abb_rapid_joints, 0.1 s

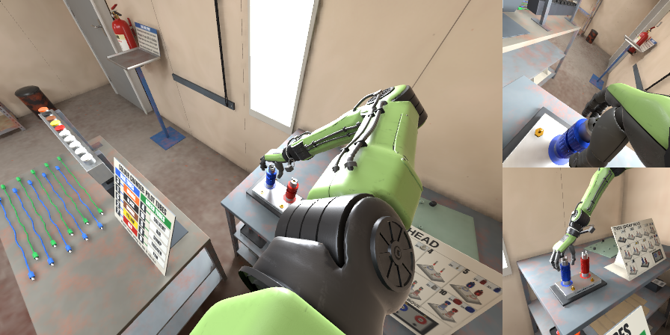R joints -53 88 88 1 89, 354 -534 973, 0 0 -100, 100 -2 0, 61, tips 16 8 124, 24 85 125, 7 85 125, -10 40 66. Torso joints 882. Base. Head -52 50. Camera 97 -61 1633, 39 -51 -77, -79 -61 0
MoveAbsJ [-53.0,88.3,88.4,0.8,88.9], vmax, fine, tool0;
g_MoveTo 61.3;
Set_thumb [15.5,8.4,124.3];
Set_index [24.1,84.7,125.4];
Set_middle [6.5,84.8,125.0];
Set_ring [-9.9,40.2,65.9];
Set_torso [881.7];
Set_base [0.0,0.0,0.0];
Set_head [-52.1,50.0];

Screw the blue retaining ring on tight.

MoveAbsJ [-52.7,88.4,87.2,4.8,81.7], vmax, fine, tool0;
Set_thumb [15.6,8.5,124.3];
Set_index [24.1,84.9,125.4];
Set_middle [6.5,84.9,125.0];
Set_ring [-9.9,40.5,65.2];
Set_base [0.1,0.0,0.0];
